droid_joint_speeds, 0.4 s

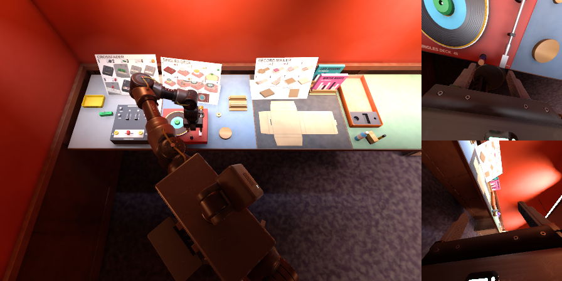R joints -22 43 -80 118 62 18 98, 223 -173 155, 91 41 -6, 6 2 100, 110. L joints 76 81 -103 127 -69 -18 3, 298 467 168, 0 0 -100, 76 -65 0, 68. Torso joints 933. Base. Camera 17 -36 1273, 26 32 -91, 76 -65 -1

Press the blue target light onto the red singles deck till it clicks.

[0.00, 0.00, 0.00, 0.00, 0.00, 0.00, 0.00, 0.00, 0.19, -0.16, 0.15, 0.04, -0.30, 0.20, 0.27, 0.00, 0.000, 0.000, 0.000, 0.000]
